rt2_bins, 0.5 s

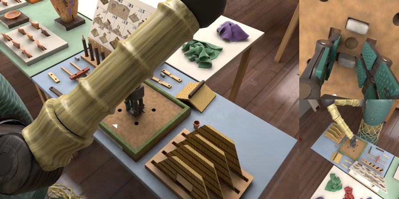R 578 -153 21, 0 0 -100, -21 -98 0, 37. Base. Camera -41 -617 877, 59 37 -72, 53 -85 0

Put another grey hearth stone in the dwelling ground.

0 142 128 152 130 136 125 145 128 128 128
